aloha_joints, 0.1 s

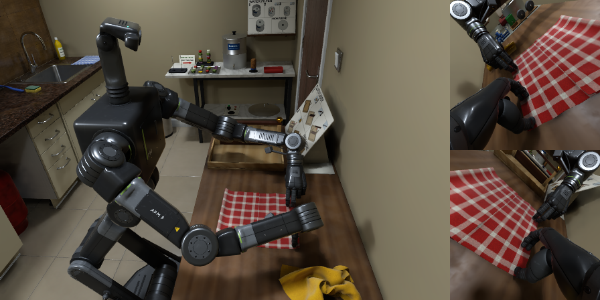R joints 52 17 -39 58 74 -82 -70, 546 -103 19, 0 1 -100, 0 100 1, 46, tips 15 16 125, 24 77 125, 7 77 125, -10 40 66, -21 39 59. L joints 54 16 -44 56 78 -80 -70, 549 89 18, 0 -1 -100, 2 100 -1, 46, tips 15 -16 124, 24 -77 125, 6 -77 125, -10 -40 66, -21 -39 60. Torso joints 327. Base. Camera 421 -840 833, -11 84 -54, 99 10 -4
[0.949, 0.284, -0.762, 0.976, 1.353, -1.389, -1.226, 0.48, 0.015, -0.016, 0.124, 0.024, -0.077, 0.125, 0.006, -0.077, 0.125, -0.010, -0.040, 0.066, -0.021, -0.039, 0.060, 0.909, 0.296, -0.683, 1.015, 1.300, -1.426, -1.219, 0.48, 0.015, 0.016, 0.125, 0.024, 0.077, 0.125, 0.007, 0.077, 0.125, -0.010, 0.040, 0.066, -0.021, 0.039, 0.059, 0.327, 0.000, 0.000, 0.000]

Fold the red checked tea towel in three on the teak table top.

[0.945, 0.287, -0.763, 0.981, 1.349, -1.383, -1.223, 0.48, 0.015, -0.016, 0.124, 0.024, -0.077, 0.125, 0.006, -0.077, 0.125, -0.010, -0.040, 0.066, -0.021, -0.039, 0.060, 0.902, 0.300, -0.683, 1.027, 1.296, -1.421, -1.217, 0.48, 0.015, 0.017, 0.125, 0.024, 0.077, 0.125, 0.007, 0.077, 0.125, -0.010, 0.040, 0.066, -0.021, 0.039, 0.059, 0.327, 0.000, 0.000, 0.000]
